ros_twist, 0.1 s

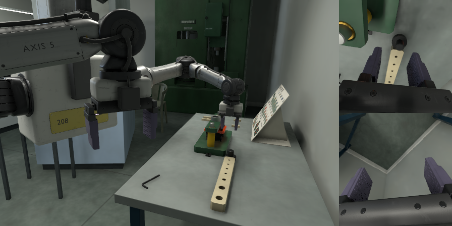R 504 -125 1139, 0 0 -100, 30 96 0, 94. L 361 542 969, 0 0 -100, 92 40 0, 47. Base. Camera 842 -364 1288, -66 71 -26, 73 68 1

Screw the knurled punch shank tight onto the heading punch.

right_twist: {linear: {x: 0.000, y: 0.000, z: 0.000}, angular: {x: 0.00, y: 0.00, z: 0.00}}
right_gripper: {position: 0.094}
left_twist: {linear: {x: 0.078, y: -0.063, z: -0.171}, angular: {x: 0.00, y: 0.00, z: 0.00}}
left_gripper: {position: 0.047}
cmd_vel: {linear: {x: 0.000, y: 0.000}, angular: {z: 0.00}}
